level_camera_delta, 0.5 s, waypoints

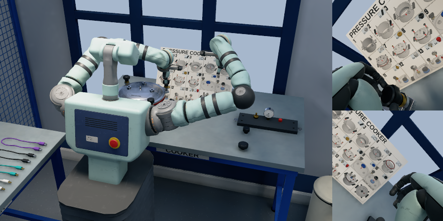R 242 783 1625, 0 100 0, 33 0 94, 28, tips 13 11 90, 13 67 91, 5 36 62. L -10 893 1736, -1 100 0, 3 0 -100, 20, tips 14 -16 91, 14 -60 91, 5 -36 61. Base. Camera 1924, -1 52 85, 100 1 0

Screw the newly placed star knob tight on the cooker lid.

R499500500500500500499t500500500i500500500m500500500 L502500500500626500484t500492498i501508497m500500494 B500500500
